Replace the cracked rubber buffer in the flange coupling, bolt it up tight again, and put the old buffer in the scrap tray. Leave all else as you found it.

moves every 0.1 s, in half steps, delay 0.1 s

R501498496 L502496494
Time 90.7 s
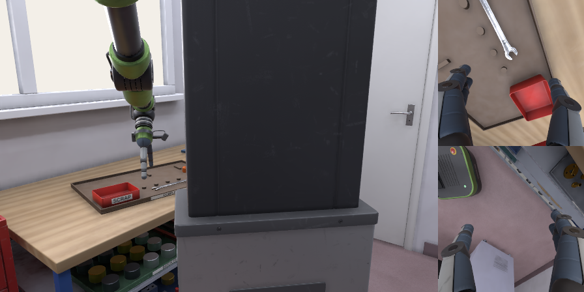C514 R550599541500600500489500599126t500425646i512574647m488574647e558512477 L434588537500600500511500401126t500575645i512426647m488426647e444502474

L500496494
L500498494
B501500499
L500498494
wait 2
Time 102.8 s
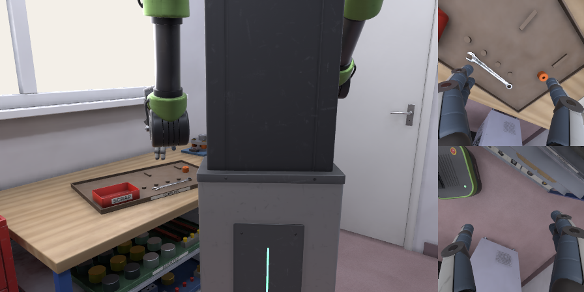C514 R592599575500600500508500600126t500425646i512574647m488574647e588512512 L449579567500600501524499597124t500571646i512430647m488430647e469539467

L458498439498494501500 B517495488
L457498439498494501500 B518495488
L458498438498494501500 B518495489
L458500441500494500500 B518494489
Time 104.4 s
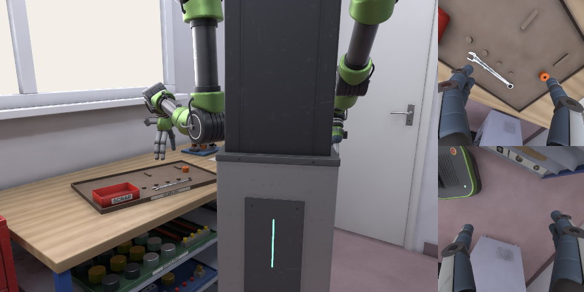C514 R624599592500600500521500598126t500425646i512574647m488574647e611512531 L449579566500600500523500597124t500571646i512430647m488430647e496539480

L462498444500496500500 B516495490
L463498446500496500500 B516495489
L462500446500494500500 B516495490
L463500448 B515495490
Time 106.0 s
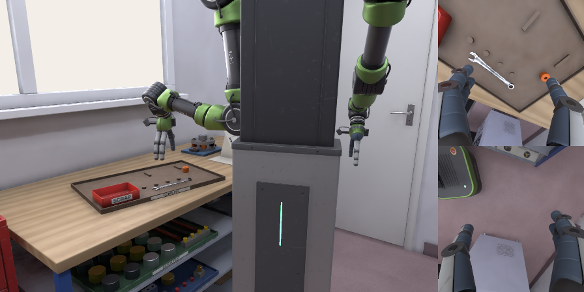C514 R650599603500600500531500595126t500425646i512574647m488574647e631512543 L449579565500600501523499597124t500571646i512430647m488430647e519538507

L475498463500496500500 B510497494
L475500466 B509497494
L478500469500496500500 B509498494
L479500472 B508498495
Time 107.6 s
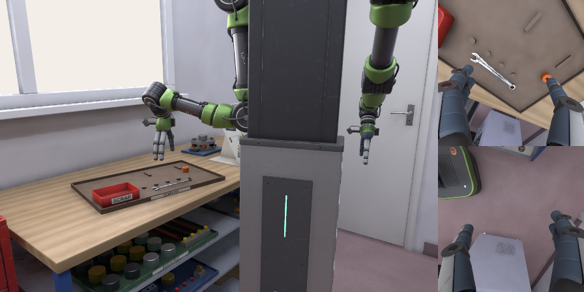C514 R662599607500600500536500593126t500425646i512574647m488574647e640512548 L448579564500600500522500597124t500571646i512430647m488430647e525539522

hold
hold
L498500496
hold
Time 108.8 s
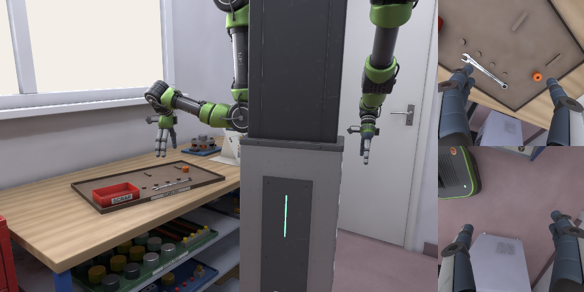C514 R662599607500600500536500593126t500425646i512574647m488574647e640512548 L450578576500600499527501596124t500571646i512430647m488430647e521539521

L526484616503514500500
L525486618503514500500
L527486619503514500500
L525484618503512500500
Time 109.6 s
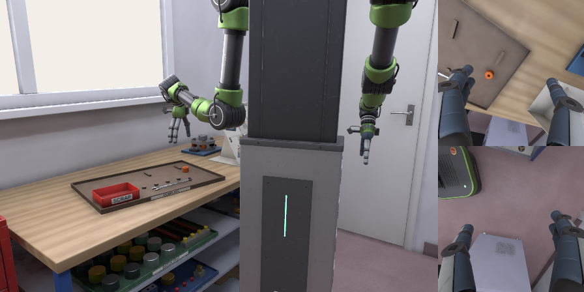C514 R662599607500600500536500593126t500425646i512574647m488574647e640512548 L459573617500600499541500591124t500571646i512430647m488430647e505538536

L526484616500514500500
L526484616501512498500
L528484617503512500500
L526484616503512500500
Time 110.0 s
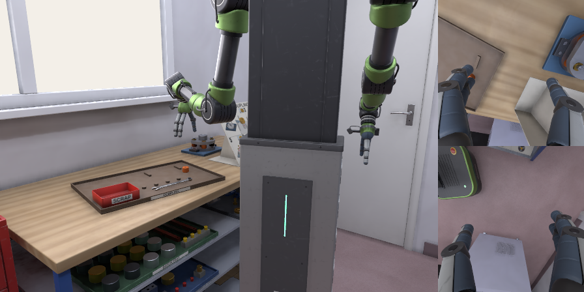C514 R662599607500600500536500593126t500425646i512574647m488574647e640512548 L463571637500600499548501588124t500571646i512430647m488430647e498535550

L527484612503512500500
L524484602502512501500
L520486580502510501500
L514490556
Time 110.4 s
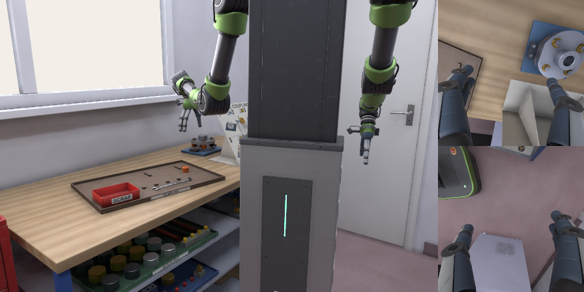C514 R662599607500600500536500593126t500425646i512574647m488574647e640512548 L467569655500600499554501584124t500571646i512430647m488430647e495529564

L508492530503504500500
hold
hold
L501498496
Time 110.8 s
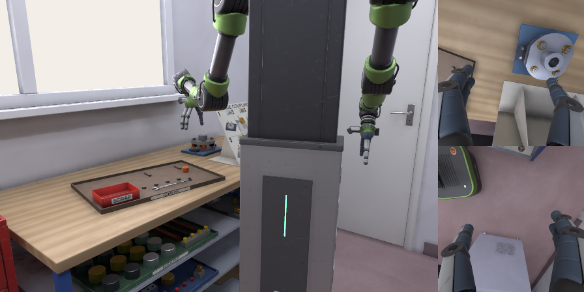C514 R662599607500600500536500593126t500425646i512574647m488574647e640512548 L468568660500600500556500583124t500571646i512430647m488430647e494528567

hold
hold
hold
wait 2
L502496497
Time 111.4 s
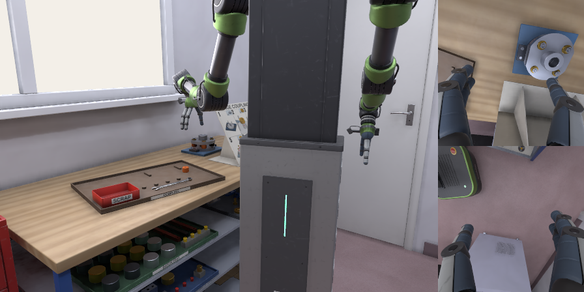C514 R662599607500600500536500593126t500425646i512574647m488574647e640512548 L468568659500600500556500583124t500571646i512430647m488430647e494528567

hold
hold
L502498497
hold
L502498497
hold
hold
Lt500501500i500499500m500499500
Lt500502500i500498500m500498500
Lt500503500i500497500m500497500
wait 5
L502500501t500496500i500504500m500504500
L500502507t500488500i500512500m500512500
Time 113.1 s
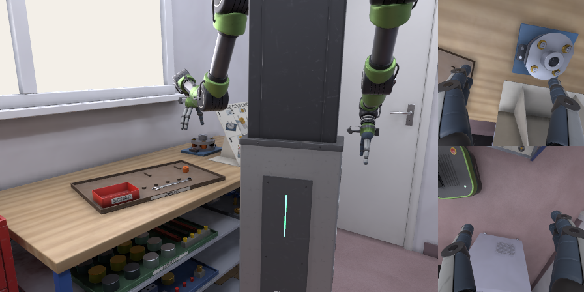C514 R662599607500600500536500593126t500425646i512574647m488574647e640512548 L469569659500600500556500583126t500575646i512427647m488427647e494528567

L499506516500498500500
L498510523t500490499i500510499m500510499
L499516529t500490499i500510499m500510499
L499516533500498500500t500489500i500511500m500511500
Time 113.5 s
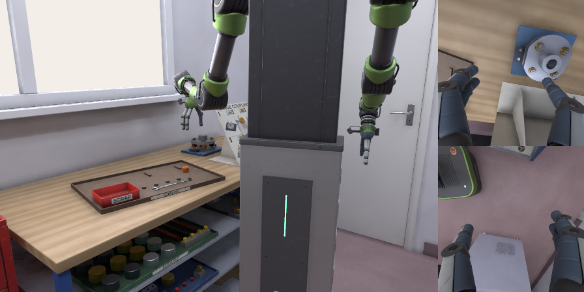C514 R662599607500600500536500593126t500425646i512574647m488574647e640512548 L468570662500600500555500584103t500561646i512441647m488441647e493526570

L499516533500496500500t500488500i500512500m500512500
L497516532t500488498i500512497m500512497
L497516532t500489494i500512494m500512494
L497516532502498501500t500487488i500513487m500513487
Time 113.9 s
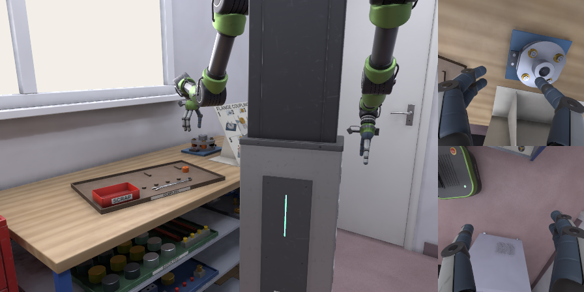C514 R662599607500600500536500593126t500425646i512574647m488574647e640512548 L468574669500600499554500584073t500546645i512456645m488456645e492523575

L498514535502496501500t500487486i500512487m500512487
L498514535t500488489i500511490m500511490
L499516533t500490495i500510496m500510496
L499516533502498501500t500491499i500509499m500509499
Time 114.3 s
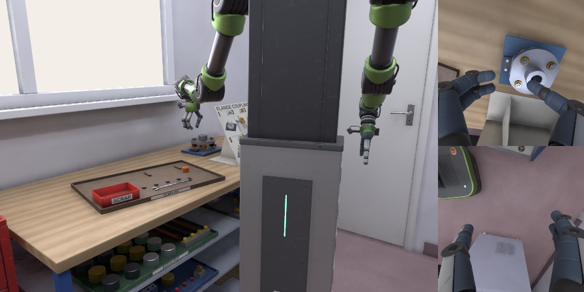C514 R662599607500600500536500593126t500425646i512574647m488574647e640512548 L467577675500600500552500585042t500530630i512471631m488471631e490518580

L498516530t500495500i500505500m500505500
L497512529500496500500t500495500i500505500m500505500
L497510522t500497499i500502499m500502499
L499506516t500491495i500507497m500507497
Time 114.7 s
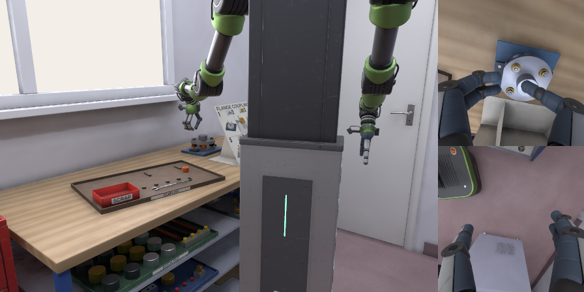C514 R662599607500600500536500593126t500425646i512574647m488574647e640512548 L466580681500600499551501586026t500522630i512479631m488479631e489513586

Lt500497499i500502499m500502499
Lt500493497i500506498m500506498
Lt500502503i500499502m500499502
Lt500503502
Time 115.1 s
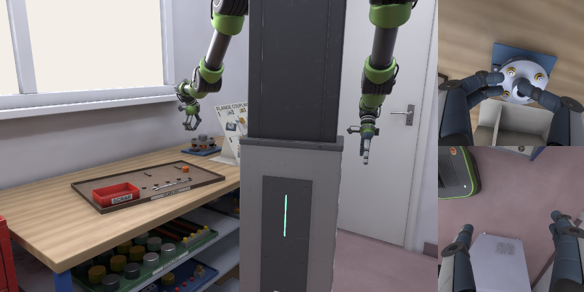C514 R662599607500600500536500593126t500425646i512574647m488574647e640512548 L466581683500600499550501586016t500516627i512483629m488483629e488512587

hold
hold
Li500499500m500499500
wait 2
L501504498
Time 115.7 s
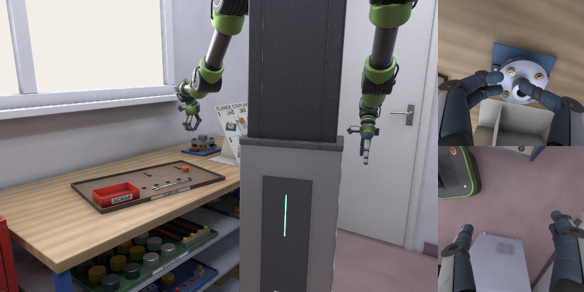C514 R662599607500600500536500593126t500425646i512574647m488574647e640512548 L466581683500600499550501586022t500520629i512481631m488481631e489512587

L501514498
L501528498502500501500
L500538497
L500542497
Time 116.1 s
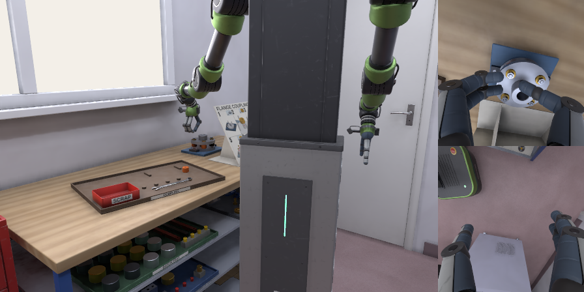C514 R662599607500600500536500593126t500425646i512574647m488574647e640512548 L466585683500600500550500586022t500520629i512481631m488481631e488511588

L500538497
L502528497
L502518497
L502508497
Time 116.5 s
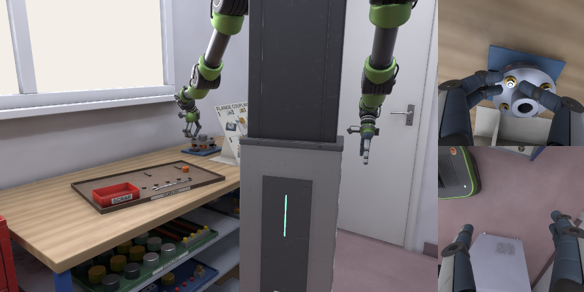C514 R662599607500600500536500593126t500425646i512574647m488574647e640512548 L466591683500600500550500586022t500520629i512481631m488481631e487508590

hold
hold
Lt500496501i500505500m500505500
hold
Lt500495500i500505500m500505500
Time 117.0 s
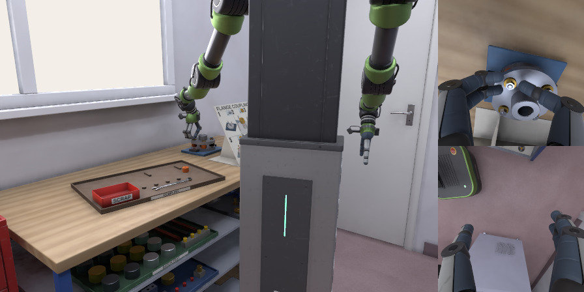C514 R662599607500600500536500593126t500425646i512574647m488574647e640512548 L466591683500600500550500586019t500519630i512483631m488483631e487508591

Lt500494500i500505500m500505500
Lt500494500i500505500m500505500
Lt500495500i500505500m500505500
Lt500494500i500505500m500500499
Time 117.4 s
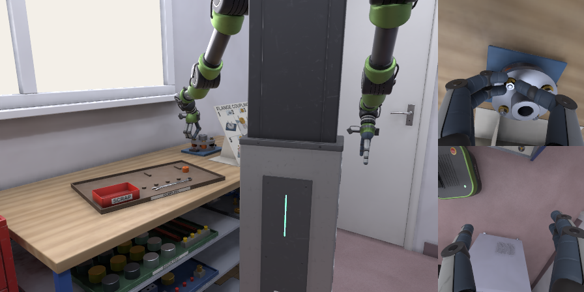C514 R662599607500600500536500593126t500425646i512574647m488574647e640512548 L466591683500600500550500586007t500512630i512489631m488487631e487508591

Lt500500499i500505500
Lt500499499i500501499m500502498
Lt500497497i500502498m500505498
Lt500496498
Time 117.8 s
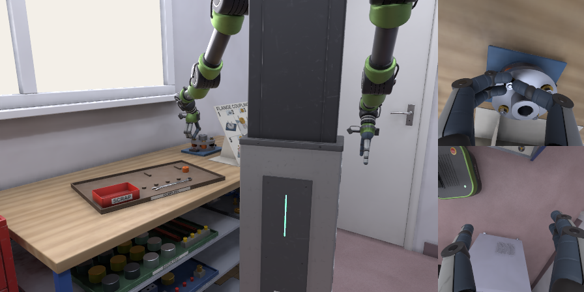C514 R662599607500600500536500593126t500425646i512574647m488574647e640512548 L466591683500600500550500586002t500509629i512493630m488487631e487508591

Li500501499
Lm500505498
Lt500496498m500506498
L502498497500498500500i500501500
L502498497500488500500t500495497i500502499m500507497
L502498494500478500500
L502498494502468501500t500494497m500508497
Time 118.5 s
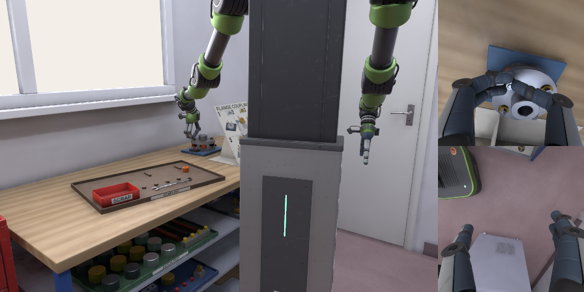C514 R662599607500600500536500593126t500425646i512574647m488574647e640512548 L466591683500600500548500588001t500509629i512495629m488487631e488509590

L502498494502464501500t500494496i500501499m500508496
L502498494500464500500t500493496i500502499
L502498494500464500500m500509496
L503498495500464500500t500492495
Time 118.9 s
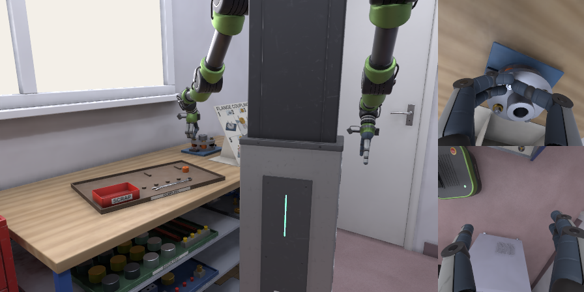C514 R662599607500600500536500593126t500425646i512574647m488574647e640512548 L466591683500600500529500596000t500509629i512496628m488487631e490513587

L503498495502464501500i500502499m500510495
L503498495500464500500t500491494m500511495
L502498494500466500500
L502498494500466500500
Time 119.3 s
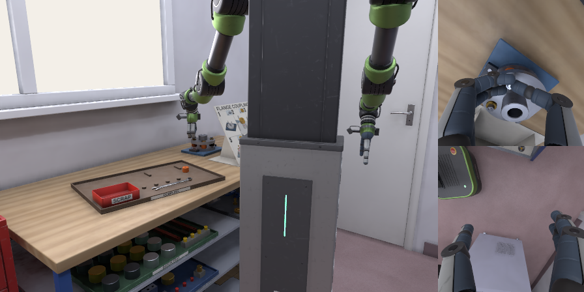C514 R662599607500600500536500593126t500425646i512574647m488574647e640512548 L466591683500600500508500600000t500508628i512498627m488487631e492515585

L502500494502466501500t500493495i500502499m500509495
L501498496502476501500t500497499i500501500m500503499
Lt500501500i500499500m500499500
L502500497500496500500t500502500i500497500m500498500
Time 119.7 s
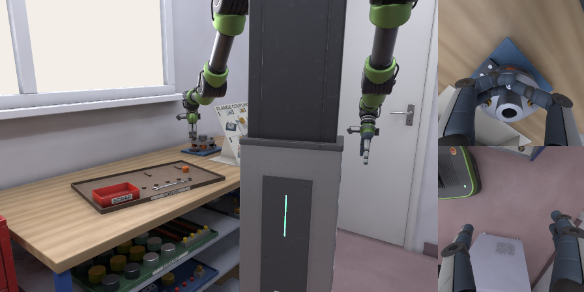C514 R662599607500600500536500593126t500425646i512574647m488574647e640512548 L466591682500600500491500600000t500508628i512498627m488487631e494517584

Lt500504500i500496500m500496500
Lt500505500i500495500m500495500
Lt500512501i500487502m500493500
Lt500512501m500497499
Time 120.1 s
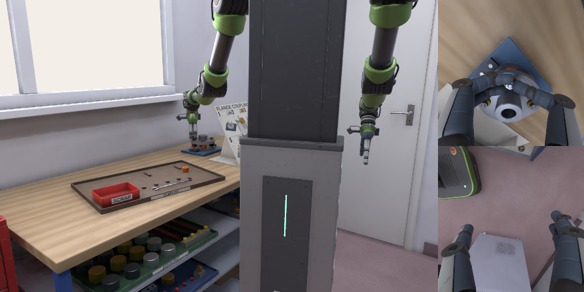C514 R662599607500600500536500593126t500425646i512574647m488574647e640512548 L466592682500600500490500599007t500512628i512493627m488483631e494517584

Lt500507501i500490502
Lt500501501i500495502
hold
Lt500499500
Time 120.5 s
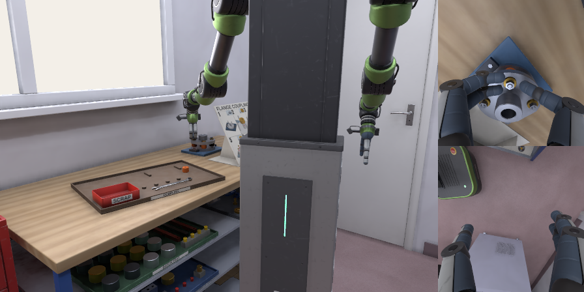C514 R662599607500600500536500593126t500425646i512574647m488574647e640512548 L466591682500600500490500599022t500520629i512482631m488481630e494517584

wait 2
L501486496
L501476496500502500500
L503462495500506500500
L506458492500514500500
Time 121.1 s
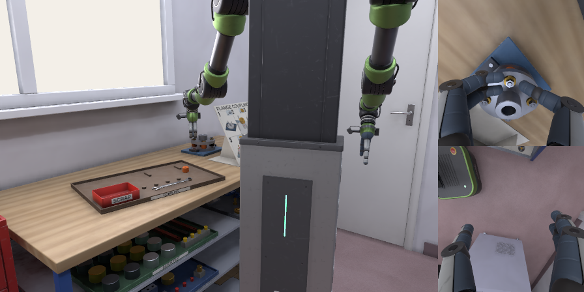C514 R662599607500600500536500593126t500425646i512574647m488574647e640512548 L466589682500600500491500600022t500520629i512482631m488481630e494517583

L510460490500524500500
L511466488502534501500
L514474488503542500500
L516480487501544498500
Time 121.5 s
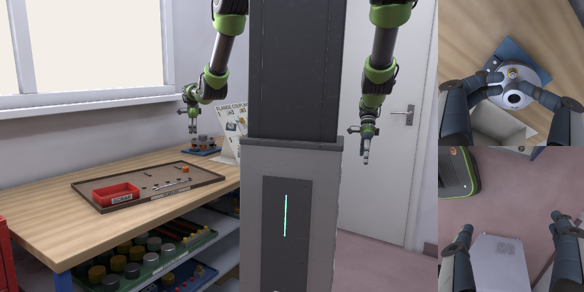C514 R662599607500600500536500593126t500425646i512574647m488574647e640512548 L467583681499600501508499600022t500520629i512482631m488481630e494519581

L518484485501546498500
L518484485500546500500
L515486486501546498500
L515488486501546498500
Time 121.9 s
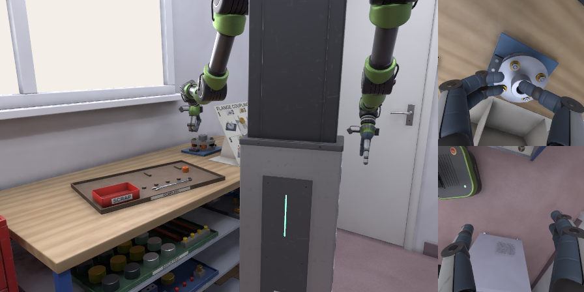C514 R662599607500600500536500593126t500425646i512574647m488574647e640512548 L470581679500600501535499594022t500520629i512482631m488481630e493520580

L515492486501546498500
L518494485500546500500
L518496485500546500500
L518496485498546499500
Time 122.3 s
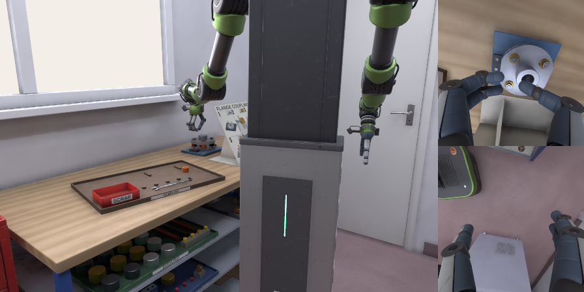C514 R662599607500600500536500593126t500425646i512574647m488574647e640512548 L473580677500600502559499581022t500520629i512482631m488481630e492519580

L515498486498546499500
L515498486500546500500
L515500486499546502500
L518500485500546500500
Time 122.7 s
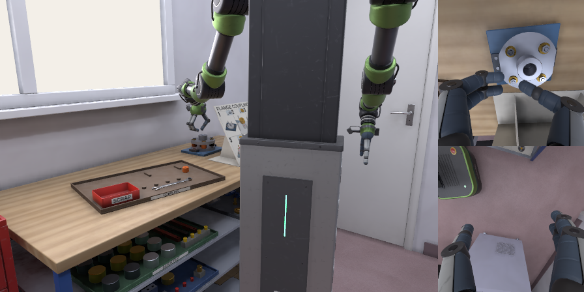C514 R662599607500600500536500593126t500425646i512574647m488574647e640512548 L475580675501600501578499562022t500520629i512482631m488481630e491517582

L518500485499546502500
L518498485500546500500
L516498487500546500500
L518498485498544499500
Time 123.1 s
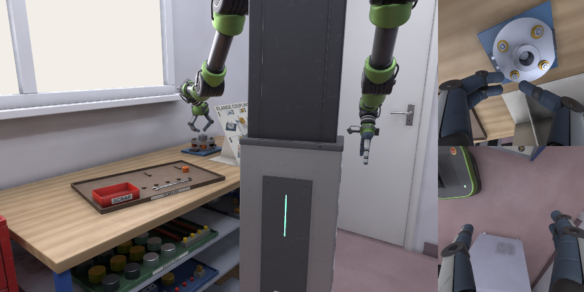C514 R662599607500600500536500593126t500425646i512574647m488574647e640512548 L478580673500600501592500539022t500520629i512482631m488481630e491515585

L515498486498544499500
L515498486499540502500
L511498488500532500500
L510498490500522500500
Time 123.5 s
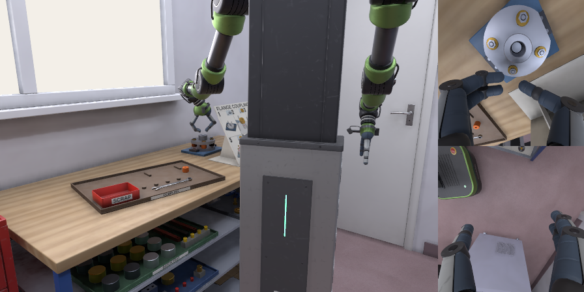C514 R662599607500600500536500593126t500425646i512574647m488574647e640512548 L480581671500600500599500516022t500520629i512482631m488481630e491513587

L505496493500512500500
hold
hold
hold
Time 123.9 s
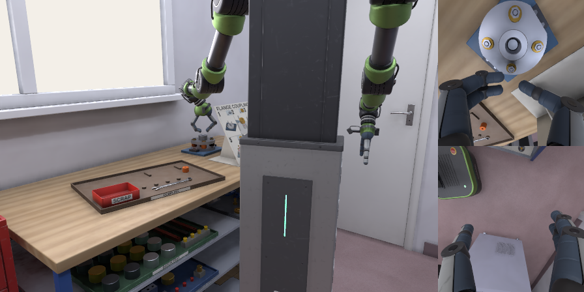C514 R662599607500600500536500593126t500425646i512574647m488574647e640512548 L480581671500600500599500510022t500520629i512482631m488481630e491513588

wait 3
L502504497
L502514497500502500500
L502528497
L502536497
L502540494
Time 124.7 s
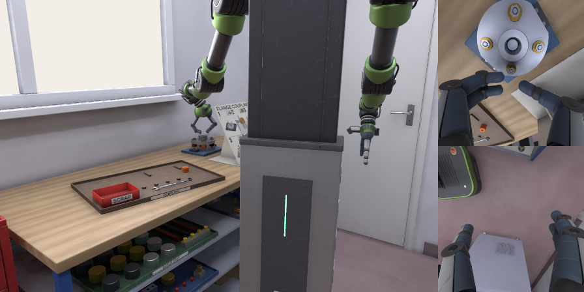C514 R662599607500600500536500593126t500425646i512574647m488574647e640512548 L480585671500600500600500510022t500520629i512482631m488481630e491511589

L502538494
L501530496
L502518497
L501508498
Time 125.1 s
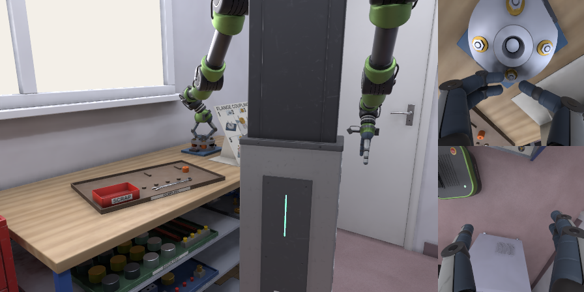C514 R662599607500600500536500593126t500425646i512574647m488574647e640512548 L480590671500600500600500510022t500520629i512482631m488481630e490509591

hold
hold
Lt500496500i500504500m500504500
Lt500495500i500505500m500505500
